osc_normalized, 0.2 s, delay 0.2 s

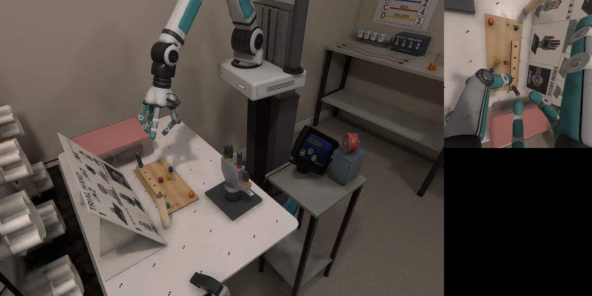R 576 242 235, 33 16 -93, 73 -67 15, 42, tips 0 -29 147, 112 -37 130, 17 23 147, -17 24 146, -113 -36 129. Base. Camera 730 1063 743, -35 -72 -60, -89 46 -3

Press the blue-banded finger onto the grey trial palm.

[0.108, -0.136, -0.129, -0.022, 0.150, -0.145, 0.47, 0.000, 0.000, 0.000, 0.000, 0.000, 0.000, 0.000, 0.000, 0.000, 0.000, 0.000, 0.000, 0.000, 0.000, 0.000, 0.000, 0.000, 0.000]
